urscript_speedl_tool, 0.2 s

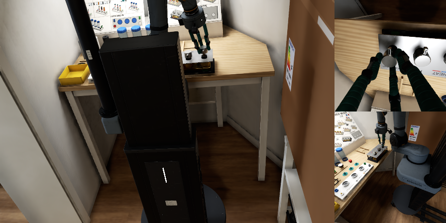R 69 691 1385, 18 97 14, -76 23 -61, 38. Base. Camera 1632, -9 60 79, 99 15 0

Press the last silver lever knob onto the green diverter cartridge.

speedl(in_tool([0.001, 0.003, 0.002, 0.00, 0.00, 0.00]), a=5)
rq_move(193)
set_base([0.000, 0.000, 0.00])
